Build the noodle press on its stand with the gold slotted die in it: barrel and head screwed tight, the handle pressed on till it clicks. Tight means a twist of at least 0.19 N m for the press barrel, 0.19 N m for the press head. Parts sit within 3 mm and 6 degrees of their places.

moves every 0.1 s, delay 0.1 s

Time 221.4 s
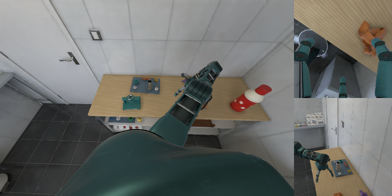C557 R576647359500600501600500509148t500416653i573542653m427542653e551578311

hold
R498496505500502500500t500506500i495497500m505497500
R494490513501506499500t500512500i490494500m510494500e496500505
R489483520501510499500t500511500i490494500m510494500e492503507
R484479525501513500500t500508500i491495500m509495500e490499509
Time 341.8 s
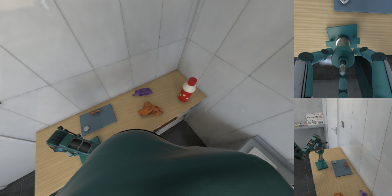C557 R384674275500600500600500503056t500463652i532519652m469518652e462637257

R500500500500455500500t500495500
R500500501500451500500t500496500m497502501
R500500501499450500500
R499499501499450500500
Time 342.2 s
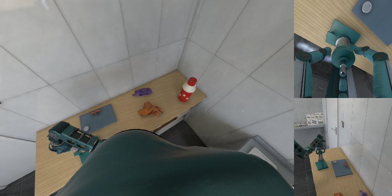C557 R384675275500600501577499564065t500458652i536521652m465520652e458635262

R499499501500452500500m499500500
R499500500500463500500
R500500500499476500500
R500499500499488500500
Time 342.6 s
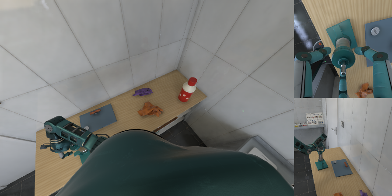C557 R384675275500600500524500597066t500458652i536521652m464521653e450628267

hold
hold
R500500500
Rt500503500i498499500m503498500
R500500500500498500500t500505500i496498500m505497500
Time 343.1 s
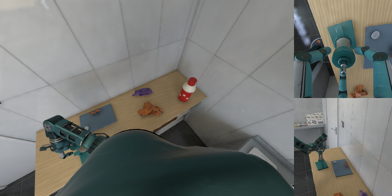C557 R384674275499600500517500598067t500458652i536521652m464521653e448627268

R500500500500495500500t500505500
R500500500500495500500t500505500i496498500m505497500
R500500500500497500500t500505500i496498500
R500500500500500500500t500502499i497499499m503498499
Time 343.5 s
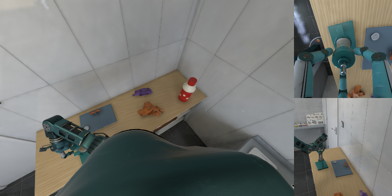C557 R384674276500600500512500599057t500464652i533519652m469518653e447626268

R500500500500504500500t500510497i486492496m514492495
R500500500500511500500t500518493i476486489m525486488
R500500500500518500500t500523491i470483486m530483485
R501500500501531500500
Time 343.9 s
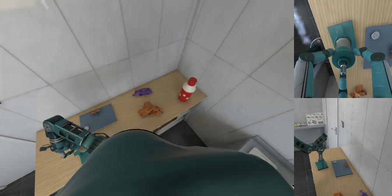C557 R384675276500600500519500598052t500466652i531518652m471517652e448627268

R501500500501544500500
R501500500500549500500
R501500500500550500500
R502500500500551500500
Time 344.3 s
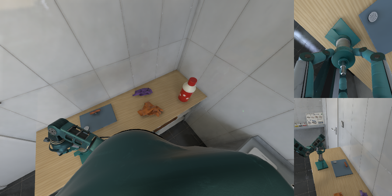C557 R384675276500600500571500571051t500467651i530517652m471517652e456633264

R502500500500549501500
R502499500501537500500
R502499499501524500500
R502500499500512500500
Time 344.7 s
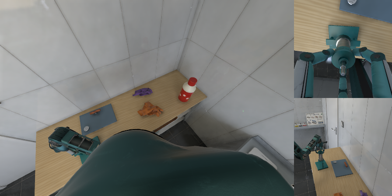C557 R384675276500600500599500510051t500467651i530517652m471517652e462637258

hold
hold
R502499499501503499500t500516494i478488491m522487490
R502499500501505499500t500506499i492496498m508495498
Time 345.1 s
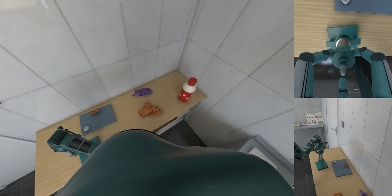C557 R384675275500600500600500500051t500467651i530517652m471517652e462638257

R502499500500505500500t500499500i501500500m499500500
R502500499500502500500t500499500
R502500500500492500500t500499500i501501500m499501500
R501500500500480499500t500499500i501501500m498501500
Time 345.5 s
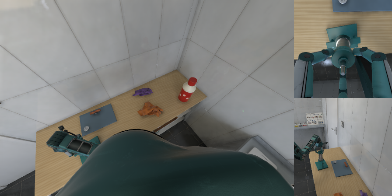C557 R384675276500600500600500494055t500464652i532519652m470518652e462638257

R501500500500466499500t500497500i503502500m495503500
R500500500500455500500t500496500
R500500501500451500500t500495500
R500500501499450500500t500498500
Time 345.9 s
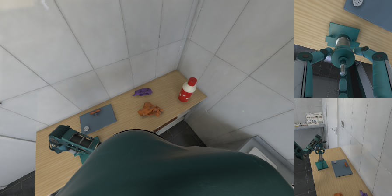C557 R384675275500600501592499540063t500460652i535520652m466520652e460636261

R499499501499450500500
R499499501500452500500
R499500500500463500500
R499500499499477500500
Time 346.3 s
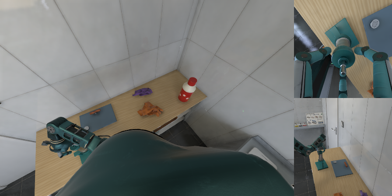C557 R384675275500600501539499592065t500458652i535520652m465520652e451630266

R500499499499489500500
Ri501500500
hold
R500500501500500500500
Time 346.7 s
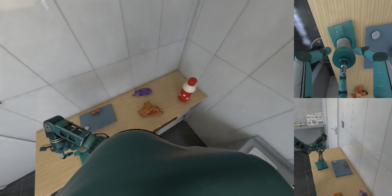C557 R384675275499600500518500598066t500458652i535520652m465520652e448627268

hold
hold
R500500500500497500500t500502500i498499500m502499500
R500500500500495500500t500504500i496498500m504498500
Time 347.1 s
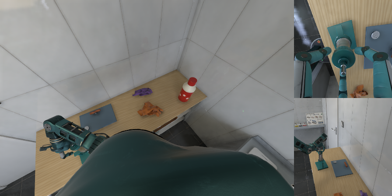C557 R384675275499600500518500598066t500458652i536521652m465520652e448627268

R500500500500495500500t500504500
Rt500504500i496498500m504498500
R500500500501501500500t500504500i496498500m504498500
R501500500500504500500t500504500i501500500
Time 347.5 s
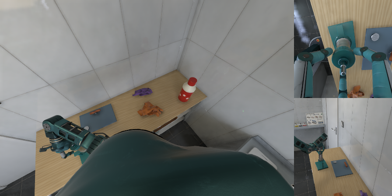C557 R384675275499600500512500599058t500463652i533519652m468518652e447626268

R501500499500510500500t500505499i492495498m508495498
R500500500500518500500t500514495i480489492m519489492
R500500500500532500500t500522491i469482485m528484485
R500500500500546500500m528484485
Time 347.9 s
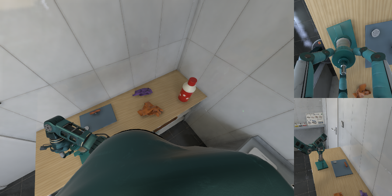C557 R384675275500600500527500596052t500466652i531518652m471517652e449628267

R500499500500552500500m528484487
R501499500500553500500
R501499500500553500500m527485487
R501499500501551500500
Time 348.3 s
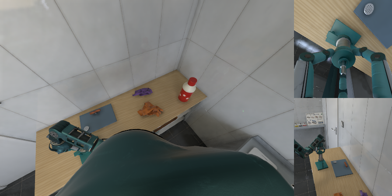C557 R384675276500600500585500553051t500467651i531518652m471516652e458635262

R501499500501540500500
R502499500500526501500
R501500500500514500500
R500500500i472484487m527485487
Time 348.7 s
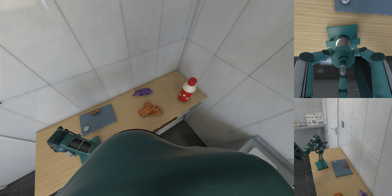C557 R384675275500600500600500498051t500466652i530517652m472516652e462638257

hold
hold
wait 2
R502500500
hold
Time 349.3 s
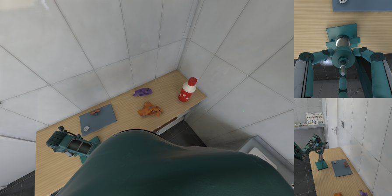C557 R384675275500600500600500494051t500466651i530517652m472516652e462637257

hold
R502499501t500511497i485491495m514492495
Rt500499500i499500500m501500500
R502498500i501500500m499500500
R502496500t500499500i501501500m499501500
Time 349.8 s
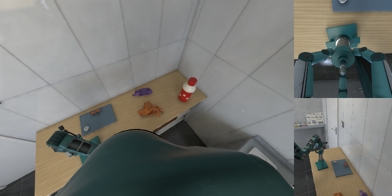C557 R384675276500600500600500494054t500464652i531518652m471517652e462638257

R501488501t500500499i501501500m499501500
R500479501t500499500i502501500m498501500
R500472500t500492500i507504500m492505500
R499469503500500501500t500493500m492505500
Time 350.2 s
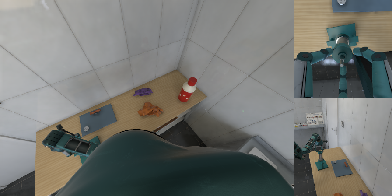C557 R385668276500600500600500493058t500462652i533519652m469518652e461637257

R498470517501500503500t500495500
R496473532502500505500m497502500
R495479544503500508500
R495486550505500511500
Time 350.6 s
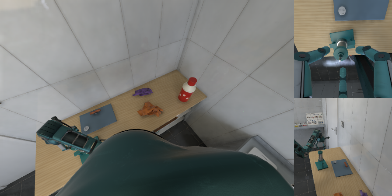C557 R383656285494600503600506493072t500455652i538522652m462522652e457634262

R495491552507501513500
R495493552508501512500
R494495551507501509500
R493496552506500506500
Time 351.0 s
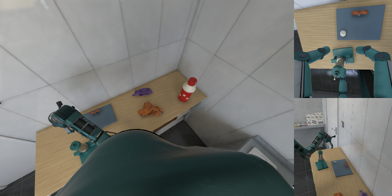C557 R380652308477597512597524493073t500455652i539522652m461522652e459633269

R492497552506500503500
R493499553506501500500
R493500553506501496500
R493500552507501493500
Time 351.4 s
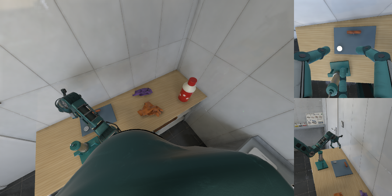C557 R377651332475595521596526495073t500455652i539522652m461522652e456628279

R492502550506500493500
R493505546504500493500
R495507535503500495500
R497508523
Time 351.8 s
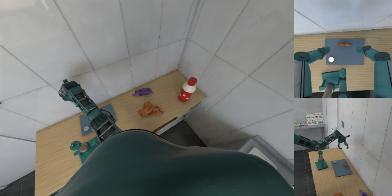C557 R374652353486595527599516496073t500455652i539522652m461522652e448614292

R499506510
hold
hold
hold
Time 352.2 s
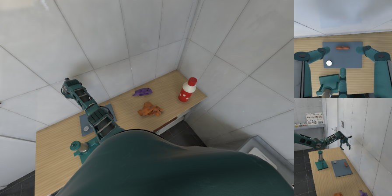C557 R374654358486595528599515496073t500455652i539522652m461522652e446609295

hold
hold
R499501500
R498500500
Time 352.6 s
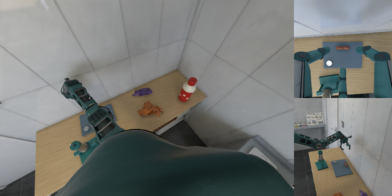C557 R374654357486595528599516496073t500455652i539522652m461522652e447609295

hold
hold
hold
R501502500
R501506500e500505501
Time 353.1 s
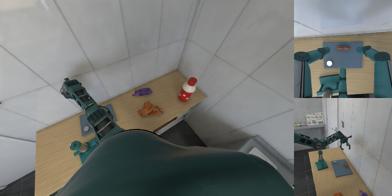C557 R373654357486595528599516496073t500455652i539522652m461522652e446609295

R500511500e500511501
R500516500e499516501
R500520500e500518501
R500523500e500518500
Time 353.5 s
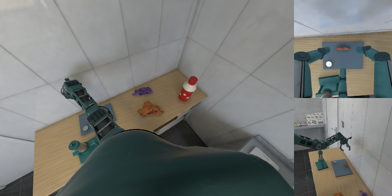C557 R373655357486595528599516496073t500455652i539522652m461522652e446609295

R500522500e500518500
R500519500e500518501
R500517500e500518501
R500516500e500518501
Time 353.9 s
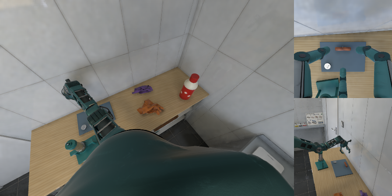C557 R373657357486595528599515496073t500455652i539522652m461522652e446609295

R500516500e500518501
R500517500e500518501
R500518500e500518501
R500518500e500518501
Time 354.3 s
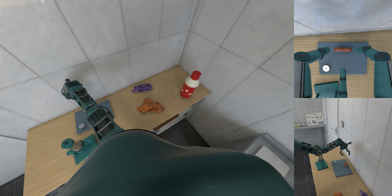C557 R373656357486595528599516496073t500455652i539522652m461522652e446609295

R500519500e500519501
R500519500e500519501
R500519500e500519501
R500518500e500519501
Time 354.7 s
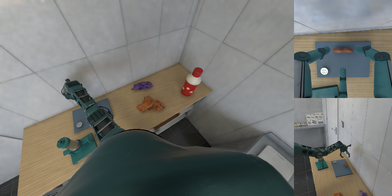C557 R373656357486595528599516496073t500455652i539522652m461522652e446609295

R501519500e500519501
R501518500e500518501
R500517500e500517501
R500517500e499517501
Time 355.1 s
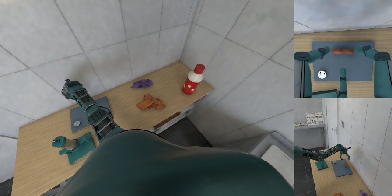C557 R373656357486595528599515496073t500455652i539522652m461522652e446609295

R500517500e500518501
R500517500e500519501
R500515500e500519501
R500510500e499516501
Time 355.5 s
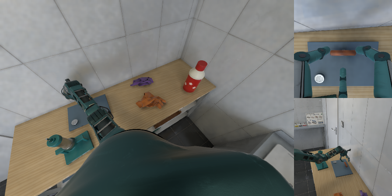C557 R373656357486595528599516496073t500455652i539522652m461522652e446609295

R500505500
hold
hold
hold
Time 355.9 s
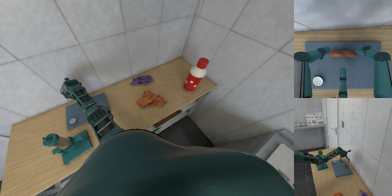C557 R373654358486595528599516496073t500455652i539522652m461522652e446609295

hold
R501508500t500504500i496498500m504498500
R501515500500499500500
R501520499499499500500t500504500i496498500m504498500
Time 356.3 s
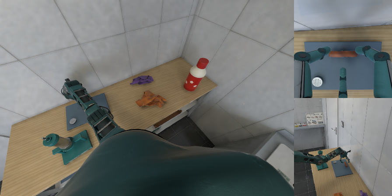C557 R373657357486595528599515497069t500457652i537521652m463521652e446609295

R500521500t500504500i496498500m504498500
R500519500i496498500m504498500
R500517500t500514496i482490494m518490494
R500515500t500502500i497498500m503498500
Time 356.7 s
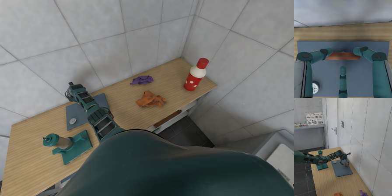C557 R373665357486595527599515497058t500462652i532518652m468518652e447609296

R500512500t500498501i504502501m496502501
hold
hold
hold
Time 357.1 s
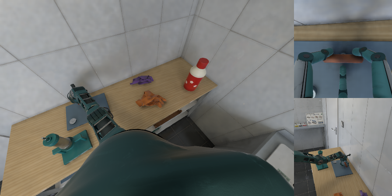C557 R373669357486595527599516497056t500463652i531518652m469518652e446608296

hold
R500501500t500508500i493496500m509495500
Rm509495503
Rm516491496
Rt500504500i495497500m518490493
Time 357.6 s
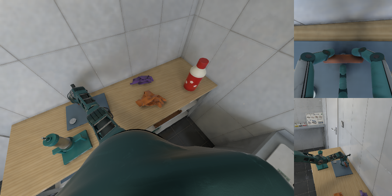C557 R373670357486595527599516497046t500469652i528516652m473515653e446608296

Rt500504501i495497501m518489492
Rt500504501i494497501m516491493
Ri493496499m517490490
Rt500504498i493496497m517490489
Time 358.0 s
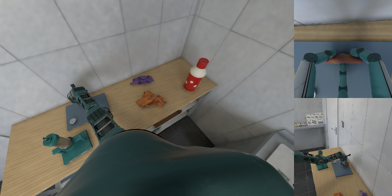C557 R373669357486595527599516497035t500471654i526515654m484509650e446608296

Rt500504496i493496495
Rt500504495i495497495
hold
hold
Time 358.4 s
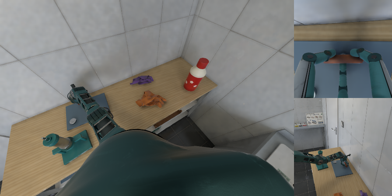C557 R373670357486595527599516497035t500470652i526515652m484509650e446608296

hold
hold
R500499500
R500498500
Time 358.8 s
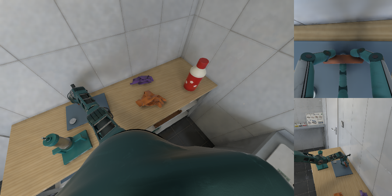C557 R373670357486595527599516497035t500470650i526515651m484509650e446608296

hold
hold
hold
R500494500
R500488500
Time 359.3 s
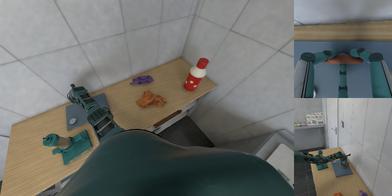C557 R373669357486595527599516497035t500470650i526515651m484509650e446608296

R501485500
R501486500
R501492500
R500497500
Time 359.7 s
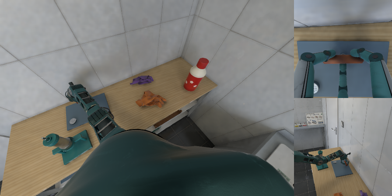C557 R373664357486595527599516497035t500470650i526515651m484509650e447609295

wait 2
R500500500
hold
R500498500
R500492500e499493500
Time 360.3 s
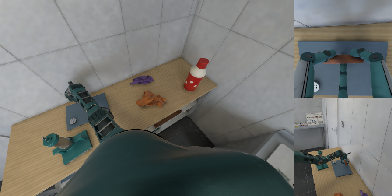C557 R373663357486595527599516497035t500470650i526515651m484509650e447609295

R500485500e500484500
R500478500e500479500
R501473499e500479500
R501473500e500478500
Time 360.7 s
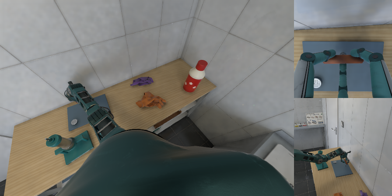C557 R373662357486595527599516497035t500470650i526515651m484509650e447609295

R500477500e499478500
R500479500e499479500
R500480500e499479500
R500479500e500478500
